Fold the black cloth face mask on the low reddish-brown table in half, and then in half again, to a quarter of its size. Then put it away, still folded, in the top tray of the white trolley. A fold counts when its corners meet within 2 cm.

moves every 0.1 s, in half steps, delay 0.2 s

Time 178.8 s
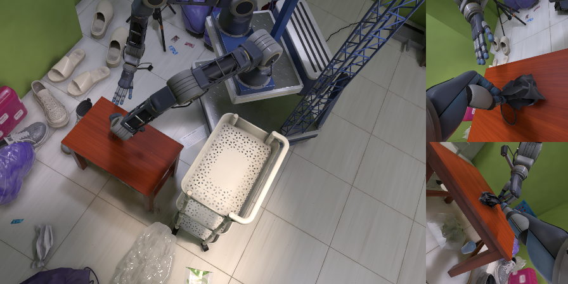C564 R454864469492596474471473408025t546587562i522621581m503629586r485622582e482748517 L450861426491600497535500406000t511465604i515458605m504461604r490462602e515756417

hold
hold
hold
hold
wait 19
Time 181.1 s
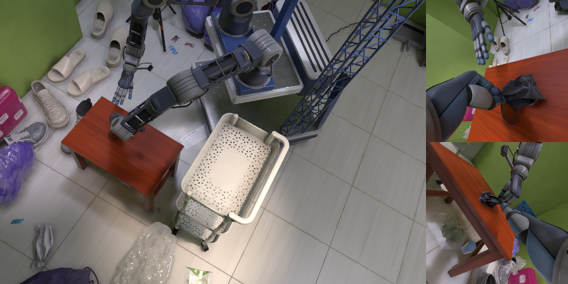C564 R454864469492596474471473408025t546587562i522621581m503629586r485622582e482748517 L450861426491600497535500406000t511465604i515458605m504461604r490462602e515756417

hold
hold
hold
hold
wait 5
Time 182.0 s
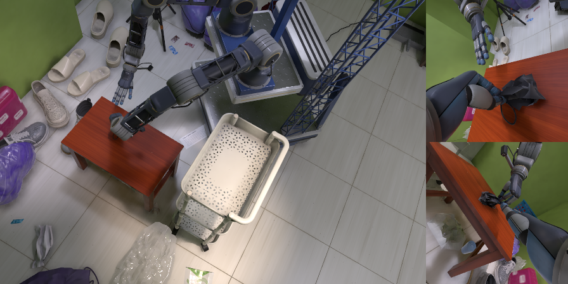C564 R454864469492596474471473408025t546587562i522621581m503629586r485622582e482748517 L450861426491600497535500406000t511465604i515458605m504461604r490462602e515756417

hold
hold
hold
hold
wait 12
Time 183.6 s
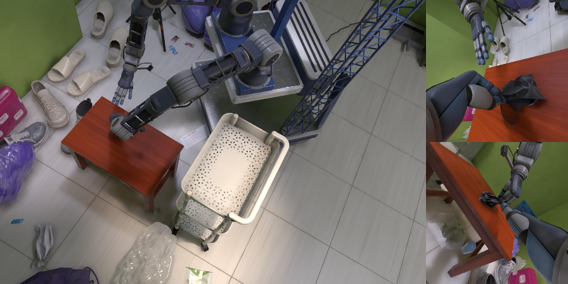C564 R454864469492596474471473408025t546587562i522621581m503629586r485622582e482748517 L450861426491600497535500406000t511465604i515458605m504461604r490462602e515756417

hold
hold
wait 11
L504490499
L509480498
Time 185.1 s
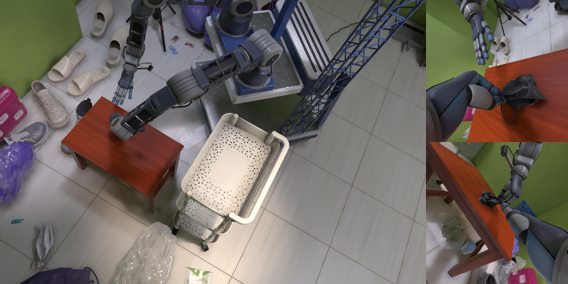C564 R454864469492596474471473408025t546587562i522621581m503629586r485622582e482748517 L450861426491600497535500406000t511465604i515458605m504461604r490462602e515756417

L511470498500502500500
L513466497500502498500
L516464494
L517462490
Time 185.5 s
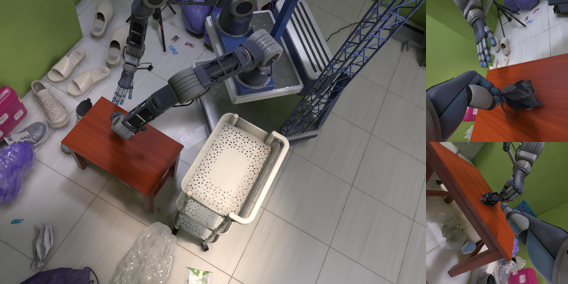C564 R454864470492596474471473408025t546587562i522621581m503629586r485622582e482748517 L452856425492600497534500406000t511465604i515458605m504461604r490462602e516751416

L516462483
L517464481
L514470485
L511478488
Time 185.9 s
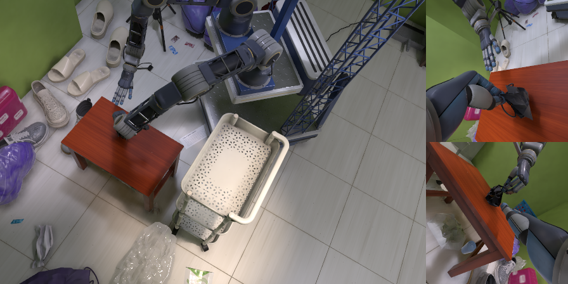C564 R454864469492596474471473408025t546587562i522621581m503629586r485622582e482748517 L455848422492600497535500406000t511465604i515458605m504461604r490462602e519743414

L506488493
L502494499
hold
hold
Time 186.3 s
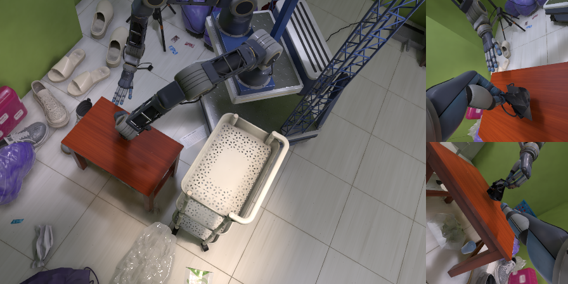C564 R454864470492596474471473408025t546587562i522621581m503629586r485622582e482748517 L457845420492600497535500406000t511465604i515458605m504461604r490462602e521740413

hold
hold
hold
hold
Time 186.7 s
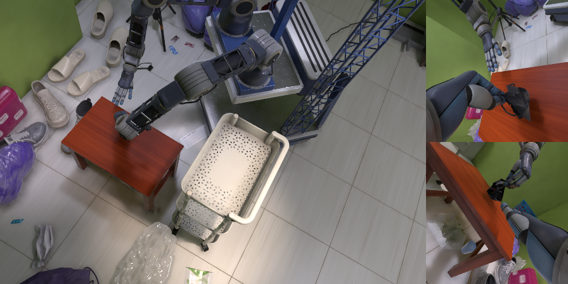C564 R454864469492596474471473408025t546587562i522621581m503629586r485622582e482748516 L457845420492600497535500406000t511465604i515458605m504461604r490462602e521740413

hold
hold
hold
hold
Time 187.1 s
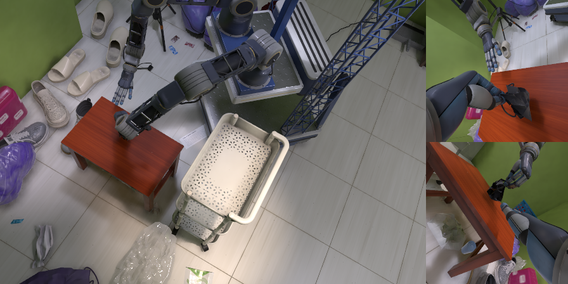C564 R454864469492596474471473408025t546587562i522621581m503629586r485622582e482748516 L457845420492600497534500406000t511465604i515458605m504461604r490462602e521740413

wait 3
L504510499
L507524498
L513534497499500504500
L521538497499500506500
L531534499496502509500
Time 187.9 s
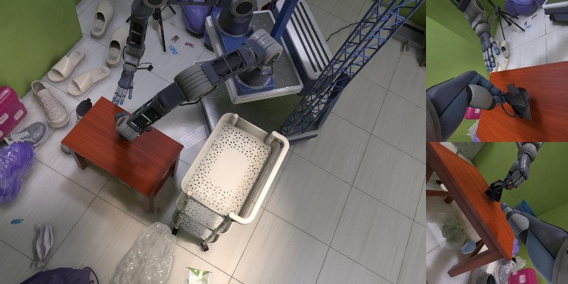C564 R454864469492596474471473408025t546587562i522621581m503629586r485622582e482748516 L458849420492600497534500406000t511465604i515458605m504461604r490462602e521744411

L537526501494506515500
L539520501494508517500
L536520503494506515500e532506469
L532522504496506516500e532512471
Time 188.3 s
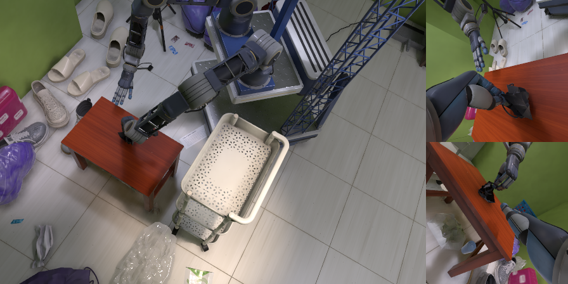C564 R454864469492596474471473408025t546587562i522621581m503629586r485622582e482748517 L464856420483598494532500405000t511465604i515458605m504461604r490462602e527746404

L528522503496506516500e537522466
L528522503496504516500e544528461
L526520502496504516500e549534460
L520516501497504512500e542530469
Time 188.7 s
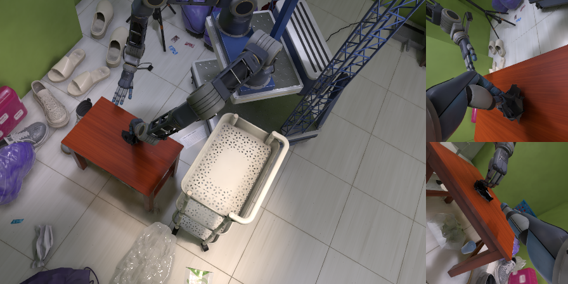C564 R454864469492596474471473408025t546587562i522621581m503629586r485622582e482748516 L471861420472596492527500404000t511465604i515458605m504461604r490462602e535750397

L514510501498502508500e527526480
L508504502497502503500e515516489
L502500500e505504497
L502500500500500500500e500502500
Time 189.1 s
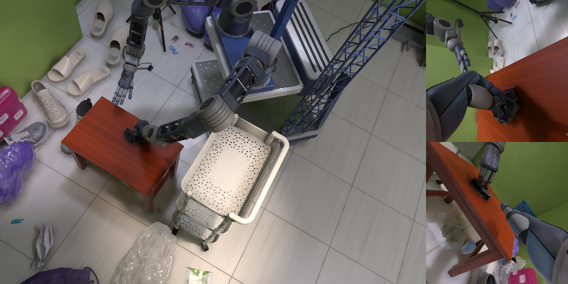C564 R454864470492596474471473408025t546587562i522621581m503629586r485622582e482748517 L474865420464593491525500403000t511465604i515458605m504461604r490462602e542755392

Le502502499
hold
hold
R502498500
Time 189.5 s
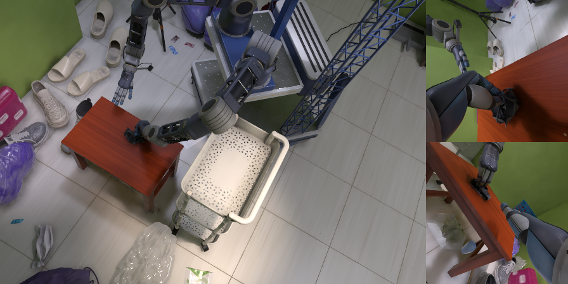C564 R454864469492596474471473408025t546587562i522621581m503629586r485622582e482748516 L474865420464593490525500403000t511465604i515458605m504461604r490462602e543755391

hold
hold
hold
hold
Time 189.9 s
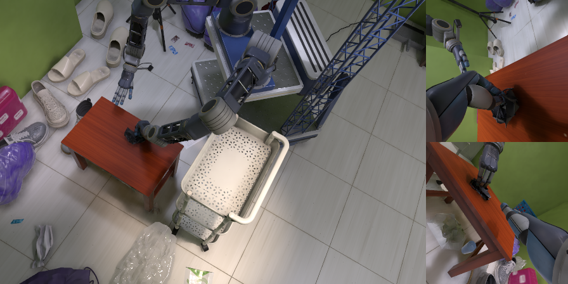C564 R454864469492596474471473408025t546587562i522621581m503629586r485622582e482748516 L474865420464593490525500403000t511465604i515458605m504461604r490462602e543756391

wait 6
L504498501504496493500
L508500500506494485500
L512502501508492477500
L514502501509490471500
L516502502509488469500
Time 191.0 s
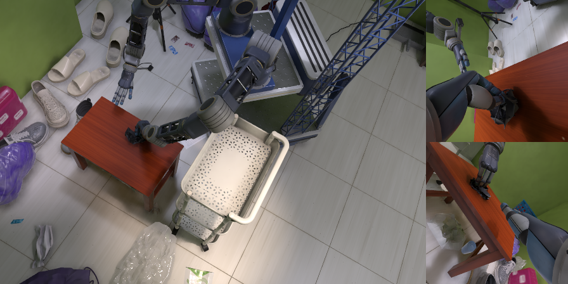C564 R454864469492596474471473408025t546587562i522621581m503629586r485622582e482748516 L476865421472596492528501404000t511465604i515458605m504461604r490462602e539753394

L516502502511488472500
L512502501508492475500
L508500500504494483500
L506498501502496490500
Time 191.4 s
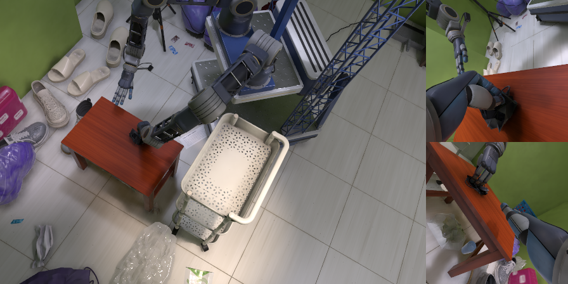C564 R454864469492596474471473408025t546587562i522621581m503629586r485622582e482748516 L480866421493600498536501407000t511465604i515458605m504461604r490462602e531751400

L502498500
R500498500
hold
hold
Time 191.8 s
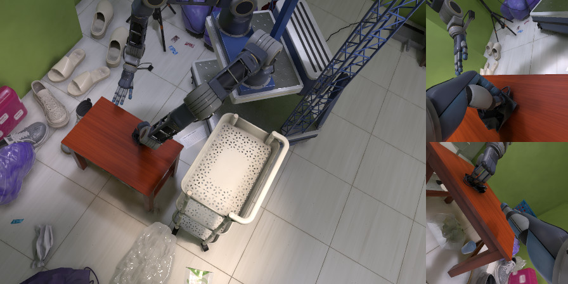C564 R454864469492596474471473408025t546587562i522621581m503629586r485622582e482748516 L480867421500600500538500408000t511465604i515458605m504461604r490462602e529751401

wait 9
Lt504485494i502512495m500501499r499499500
Lt503495497i502504498m499494500r499493501
Lt502507500i503492500m500490501r500489500
Lt502512501i502490500m500486502r500487500
Lt502513501i502484500m500488502r501491499
Lt501508501i501490501m500492501r500492500
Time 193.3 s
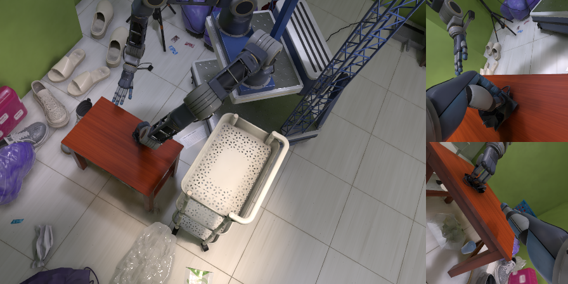C564 R454864469492596474471473408025t546587562i522621581m503629586r485622582e482748516 L480867421500600500538500408001t512468603i517455605m504454604r489454603e529751401

Lt500503500i501495500r500495500
hold
Li500501500
hold
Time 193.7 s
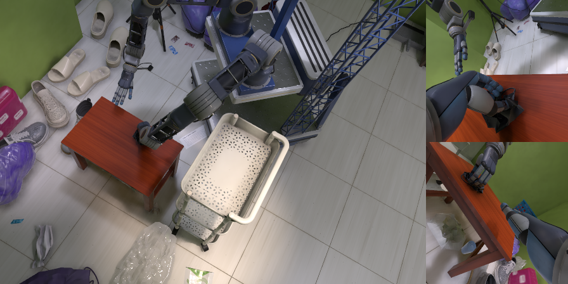C564 R454864469492596474471473408025t546587562i522621581m503629586r485622582e482748516 L480867421500600500538500408021t513478604i518443605m504444605r489444602e529751401

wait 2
L502496500
L502488500
L500480500
L500472500
L500464500
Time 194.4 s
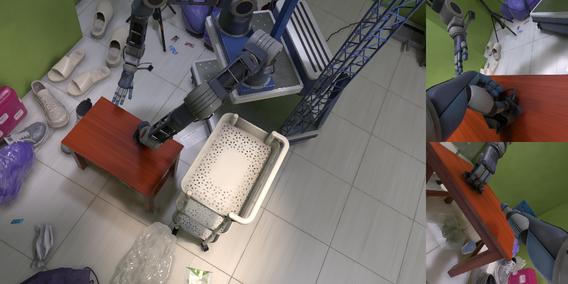C564 R454864469492596474471473408025t546587562i522621581m503629586r485622582e482748516 L481865421500600500538500408021t513478604i518444605m504444606r489443602e530749401

L502456500
L500450500
L500448500
L500458500
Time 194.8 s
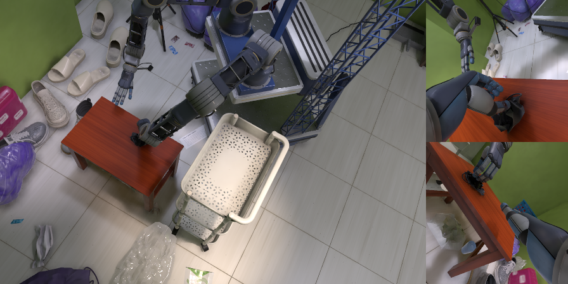C564 R454864469492596474471473408025t546587562i522621581m503629586r485622582e482748516 L481857421500600500538500408021t513478604i518444605m504444606r489443602e531741402

hold
L501494502
hold
hold
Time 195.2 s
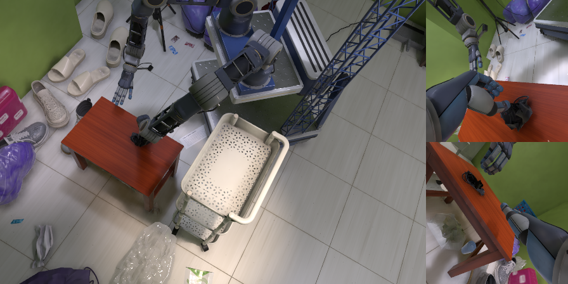C564 R454864469492596474471473408025t546587562i522621581m503629586r485622582e482748516 L480850421500600500538500408021t513478604i518444605m504444606r489443602e532736402

L478502505496498499500
L454504510491494496500
L435506515485492492500
L424506517481490491500
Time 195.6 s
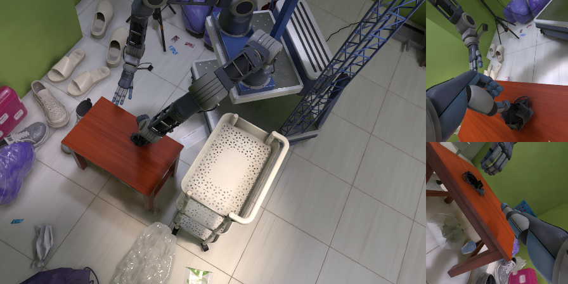C564 R454864469492596474471473408025t546587562i522621581m503629586r485622582e482748516 L477851422501600498539498408021t513478604i518444605m504444606r489443602e528737406

L433506515483492494500
L452502511489494495500
L476500507494496499500
hold
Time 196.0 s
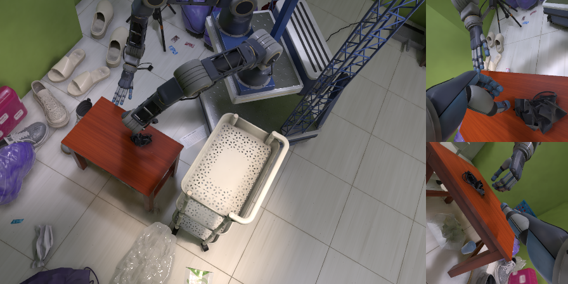C564 R454864469492596474471473408025t546587562i522621581m503629586r485622582e482748516 L463853424507599487545485412021t513478604i518444605m504444606r489443602e517739418

hold
hold
L507498498498492500500t500505500i500495500m500495500r500495500
L514500495499482498500
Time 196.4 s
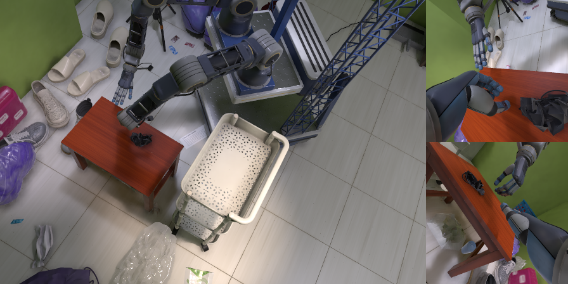C564 R454864470492596474471473408025t546587562i522621581m503629586r485622582e482748517 L461853425508599485546483413021t513478604i518444605m504444606r489443602e516739419

L518500492499474498500
L523500491498470500500
L525500492498468500500
L527500492498466500500
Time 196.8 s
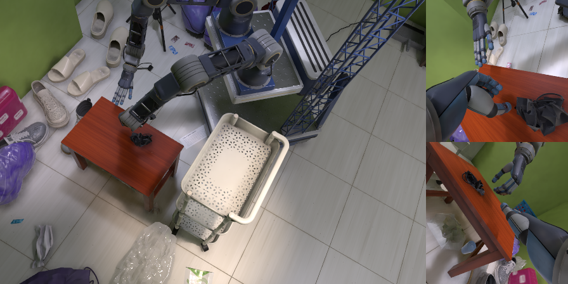C564 R454864469492596474471473408025t546587562i522621581m503629586r485622582e482748516 L464853424511598485558482421030t512482604i518440605m504439606r489439602e519736417

L525500492498466500500
L523500491499468498500
L522504493499468498500
L520508493498468500500
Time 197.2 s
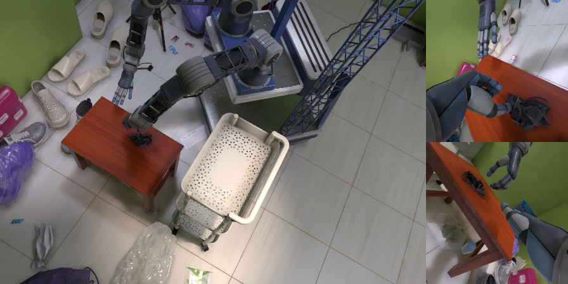C564 R454864469492596474471473408025t546587562i522621581m503629586r485622582e482748516 L469854422515598488576480438031t512483604i518439606m504439606r489439602e522733413

L516516494500478500500
L511524497500490500500
L506530499
L502530500
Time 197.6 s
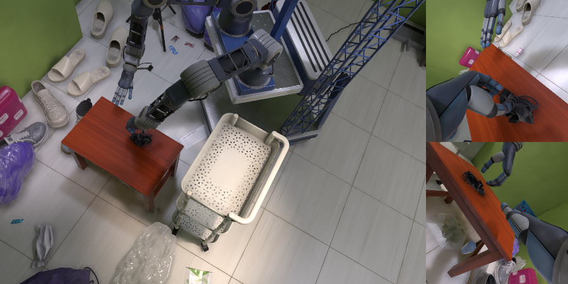C564 R454864469492596474471473408025t546587562i522621581m503629586r485622582e482748516 L473857420518598490586479454031t512483604i518439606m504439606r489439602e525735409

L502526500
L500518500
L502510500
hold
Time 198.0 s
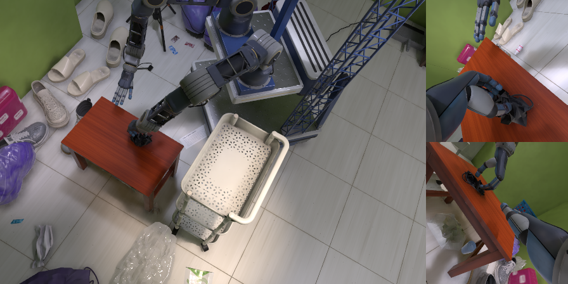C564 R454864469492596474471473408025t546587562i522621581m503629586r485622582e482748516 L474863420519598490587479455031t512483604i518439606m504439606r489439602e525741408

hold
hold
Lt500495500i500506500m500506500r500505500
hold
Lt500495500i500506500m500506500r500505500
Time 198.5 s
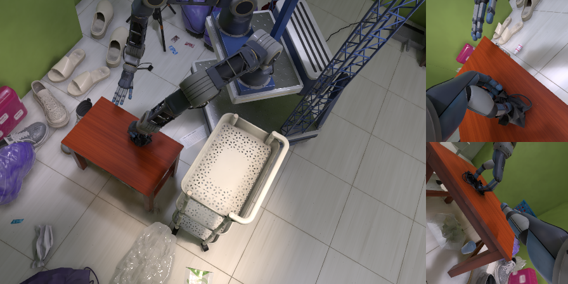C564 R454864469492596474471473408025t546587562i522621581m503629586r485622582e482748516 L474864420518598490587479454029t513482604i518441606m504440606r489440602e525741407

Lt500496500i500506500m500506500r500506500
Lt500496500i500506500m500506500r500505500
Lt500496500i500506500m500506500r500506500
L500498500t500496500i500506500m500506500r500506500
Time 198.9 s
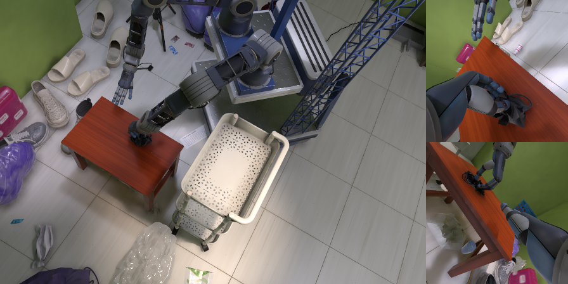C564 R454864469492596474471473408025t546587562i522621581m503629586r485622582e482748516 L474864420518598490587479454014t513476604i518449606m504448606r489447602e525741407

Lt500496500i500506500m500506500r500506500
Lt500495500i500507499m500506499r500506500
Lt500495500i500507498m500506499r500506500
Lt500495500i500506499m500506500r500506500
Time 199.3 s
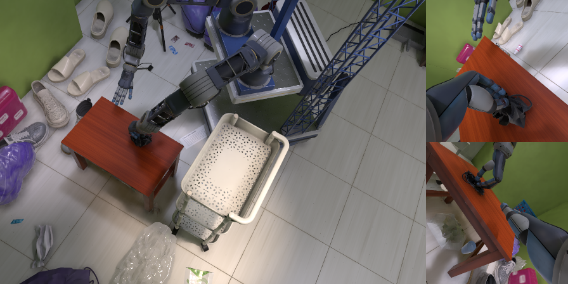C564 R454864469492596474471473408025t546587562i522621581m503629586r485622582e482748516 L474864420518598490587479454003t513471605i518456606m504456606r489454603e525741408

Lt500495500m500505500r500506499
Lt500494500
Lt500492499
Lt501492498i499503499
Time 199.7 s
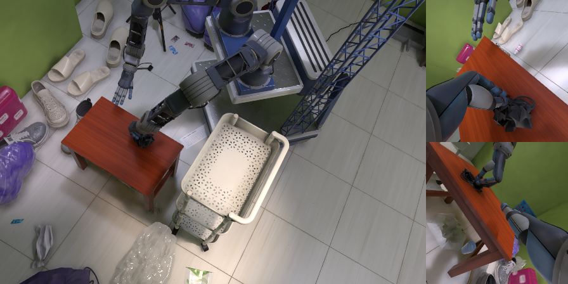C564 R454864469492596474471473408025t546587562i522621581m503629586r485622582e482748516 L474864420518598490587479454000t512469606i518460605m503460606r489461602e525741408

Lt502485494i499506497m501506497
Lt502478491i498510496m501508496
Lt503477490i498511495m501509495
hold
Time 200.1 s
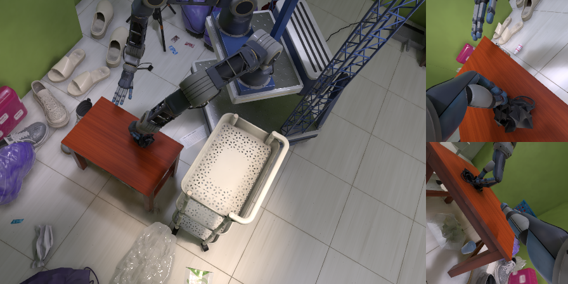C564 R454864469492596474471473408025t546587562i522621581m503629586r485622582e482748516 L474864420518598490587479454000t512467605i518462604m504459607r489462602e525741408

hold
hold
hold
hold
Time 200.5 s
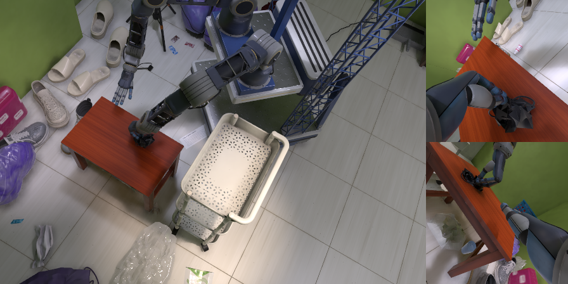C564 R454864469492596474471473408025t546587562i522621581m503629586r485622582e482748516 L474864420519598490587479454000t512467605i517462604m505460607r489462602e525741408

L500490500
L498482500
L497474497500498500500
L497470497t503477490
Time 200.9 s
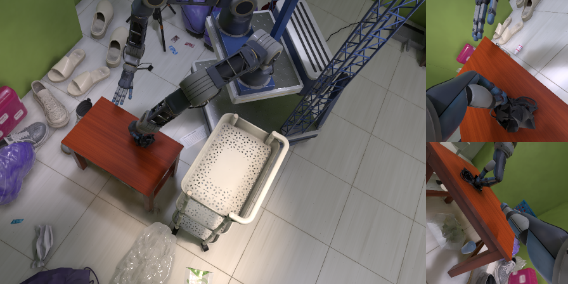C564 R454864469492596474471473408025t546587562i522621581m503629586r485622582e482748516 L474862420518598490587479454000t512467605i517462604m506460607r489462602e525740408

L496464499
L492456498
L488442497
L484430498e492442541
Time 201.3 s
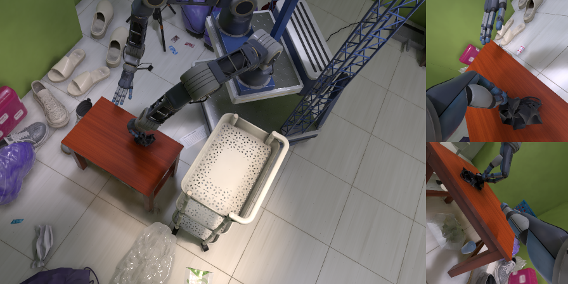C564 R454864469492596474471473408025t546587562i522621581m503629586r485622582e482748516 L472855420518598490587479455000t512467605i517462604m506460607r489462602e525733411

L482422498
L480422499
L482422498
L482422498
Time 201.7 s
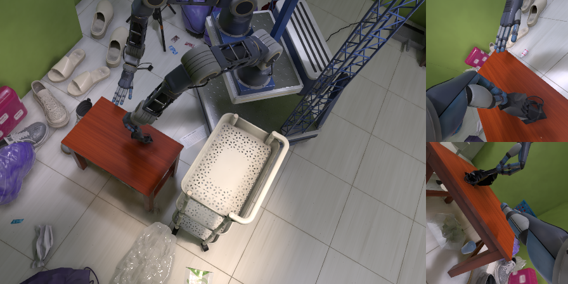C564 R454864469492596474471473408025t546587562i522621581m503629586r485622582e482748516 L468839419518598490587479455000t512467605i517462604m506459607r489462602e524720420

L482422498
L482426500
L486438499
L490456498
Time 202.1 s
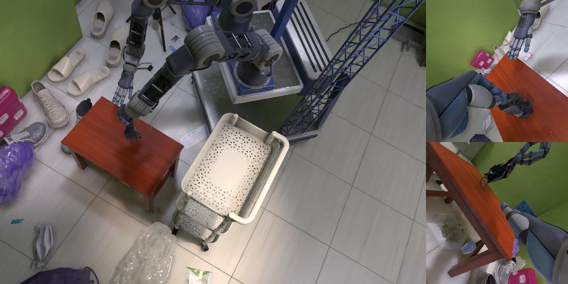C564 R454864469492596474471473408025t546587562i522621581m503629586r485622582e482748516 L464822419519598490587479455000t512467605i517462604m506459607r489462602e526709428

L494476499
hold
hold
hold
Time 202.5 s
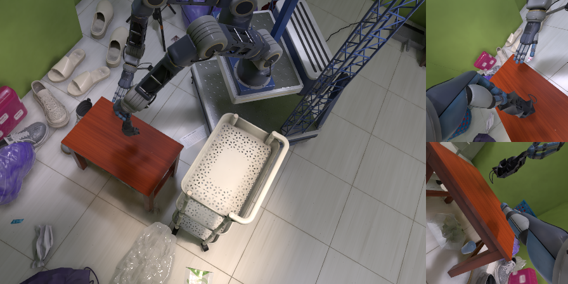C564 R454864469492596474471473408025t546587562i522621581m503629586r485622582e482748516 L462816418519598490587479455000t512467605i517462604m506459607r489462602e527706431

hold
hold
hold
hold
